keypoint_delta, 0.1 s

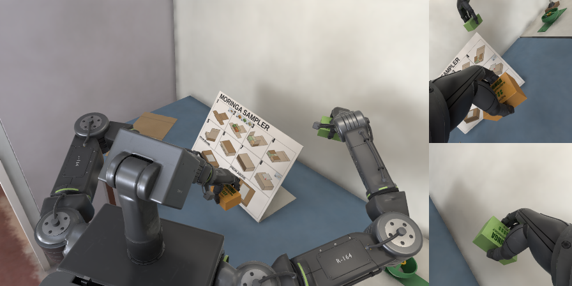R 394 602 865, 6 90 42, 28 -42 86, 54, tips 13 7 105, 17 73 105, 3 73 105, -10 73 103, -24 74 92. L 65 744 694, 12 99 7, -83 14 -55, 52, tips 13 -8 105, 17 -73 106, 4 -73 104, -10 -74 102, -23 -76 91. Base. Camera 1709, 2 62 79, 100 -4 0

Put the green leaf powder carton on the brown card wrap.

R486469502505491521493500495t499517498i500491500m500496500r500498500l501499500 L500500500512498508488502491t500471494i500514499m500508499r500505500l500501500
